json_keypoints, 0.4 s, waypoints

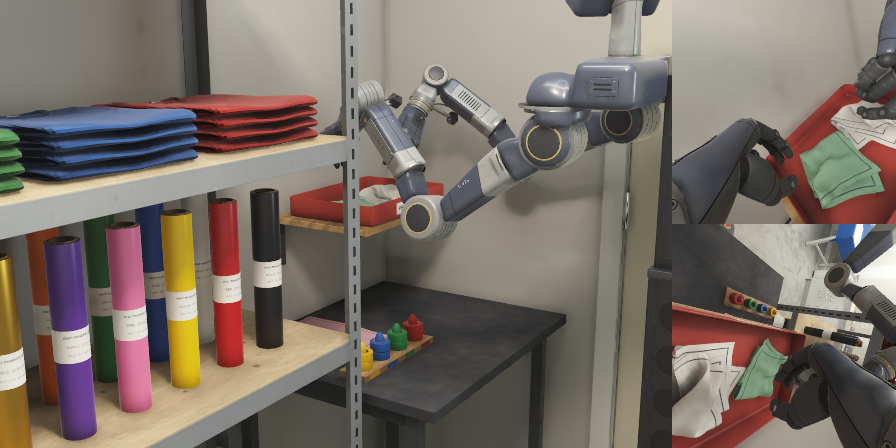R 638 -77 1178, 66 28 -70, -64 69 -32, 22, tips 15 28 124, 24 65 125, 6 66 125, -10 40 66, -21 39 60. L 650 92 1185, 17 -24 -96, -91 33 -24, 22, tips 15 -28 124, 24 -65 126, 6 -66 125, -10 -40 66, -21 -39 59. Base. Camera -527 1658 1490, 59 -77 -22, -79 -61 -2
{"right": {"points": [559.2, -111.3, 1262.3, 651.6, -91.9, 1185.2, 624.4, -62.7, 1171.6], "thumb": [15.1, 28.2, 124.5], "index": [23.9, 65.1, 125.3], "middle": [6.3, 65.7, 125.5], "ring": [-9.9, 40.0, 66.5], "little": [-21.1, 39.2, 59.6]}, "left": {"points": [630.3, 120.6, 1299.6, 631.0, 98.5, 1179.8, 669.6, 84.5, 1190.0], "thumb": [15.2, -28.1, 124.1], "index": [23.6, -65.0, 125.7], "middle": [6.3, -65.9, 125.4], "ring": [-9.9, -40.0, 65.9], "little": [-21.2, -38.7, 59.3]}, "base": [0.0, 0.0, 0.000]}

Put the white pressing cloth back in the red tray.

{"right": {"points": [606.6, -122.5, 1275.0, 664.7, -141.2, 1169.5, 655.9, -100.3, 1165.8], "thumb": [15.0, 28.4, 124.4], "index": [24.4, 65.9, 125.4], "middle": [6.3, 65.6, 125.5], "ring": [-10.1, 40.7, 66.4], "little": [-21.6, 39.0, 59.6]}, "left": {"points": [630.2, 120.8, 1299.4, 630.7, 98.7, 1179.6, 669.5, 84.6, 1189.9], "thumb": [15.3, -28.2, 124.2], "index": [23.6, -64.9, 125.7], "middle": [6.3, -66.6, 125.1], "ring": [-9.9, -40.1, 66.2], "little": [-21.0, -38.7, 59.4]}, "base": [0.2, 0.0, 0.000]}
